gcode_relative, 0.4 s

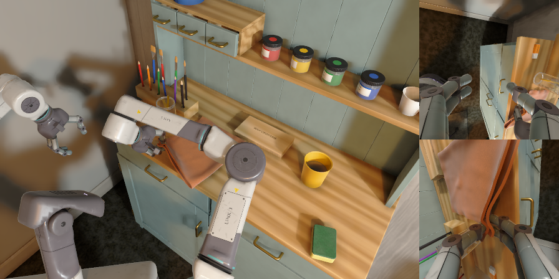R 719 -193 882, 42 -46 -79, -50 61 -62, 0, tips 0 -10 147, 12 7 148, -12 8 147. L 699 76 961, 24 -25 -94, 66 -67 35, 61, tips 0 39 145, 12 -38 147, -12 -39 147. Camera -78 -240 1727, 68 -10 -72, -14 -99 2

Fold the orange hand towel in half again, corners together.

T1 G91 G1 X35.7 Y-40.7 Z44.7 A4.2 B3.8 C3.3 S0.0
T2 G91 G1 X0.0 Y0.0 Z0.0 A0.0 B0.0 C0.0 S60.3
